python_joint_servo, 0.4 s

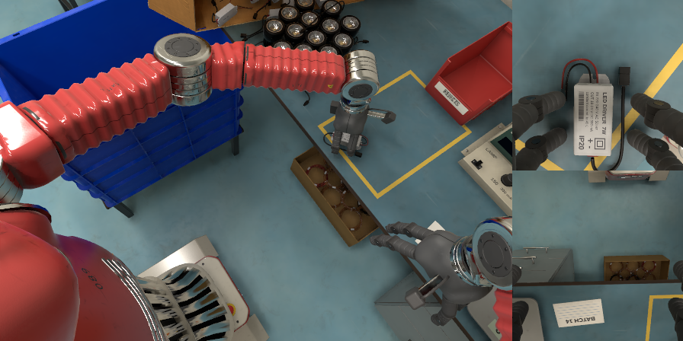R joints 99 41 -80 101 95 -101 -29, 516 -191 723, 0 0 -100, 0 100 0, 126, tips 18 -74 147, 18 74 147, -18 74 147, -18 -74 147. L joints 80 16 -77 54 -104 76 -109, 693 103 525, 12 -16 -98, -82 -57 0, 56, tips 18 36 147, 18 -36 147, -18 -36 147, -18 36 146. Torso joints 362. Camera 258 -73 1285, 23 28 -93, 83 -56 4
right.servo_j([1.735, 0.723, -1.398, 1.768, 1.658, -1.770, -0.513])
right.gripper.move(0.126)
right.move_thumb(0.018, -0.074, 0.147)
right.move_index(0.018, 0.074, 0.147)
right.move_middle(-0.018, 0.074, 0.147)
right.move_ring(-0.018, -0.074, 0.147)
left.servo_j([1.396, 0.280, -1.348, 0.938, -1.809, 1.330, -1.904])
left.gripper.move(0.056)
left.move_thumb(0.018, 0.036, 0.147)
left.move_index(0.018, -0.036, 0.147)
left.move_middle(-0.018, -0.036, 0.147)
left.move_ring(-0.018, 0.036, 0.146)
torso.move(0.362)

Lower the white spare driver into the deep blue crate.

left.servo_j([1.396, 0.282, -1.348, 0.940, -1.809, 1.329, -1.904])
left.gripper.move(0.045)
left.move_thumb(0.018, 0.031, 0.147)
left.move_index(0.018, -0.031, 0.147)
left.move_middle(-0.018, -0.031, 0.147)
left.move_ring(-0.018, 0.031, 0.146)
